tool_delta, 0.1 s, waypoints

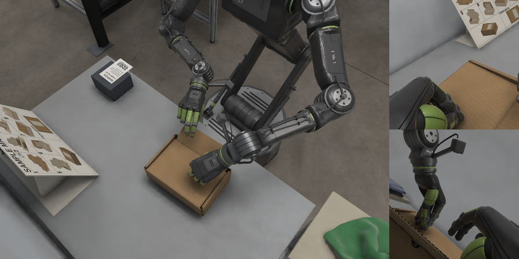R -30 901 553, -19 69 -70, -18 -72 -67, 41, tips 15 19 124, 24 75 125, 6 75 125, -10 40 66, -22 39 60. L -13 927 432, -21 94 28, 87 5 49, 0, tips 13 -52 121, 21 -47 124, 5 -53 125, -12 -47 120, -28 -53 109. Base. Camera 1801, -2 85 53, 100 2 0

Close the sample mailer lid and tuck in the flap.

R499499500500500500499t500500499i500500500m500499500r500500500l500500500 L500503508498501500500t506473483i498517491m500514493r500500500l500500500 B500500500
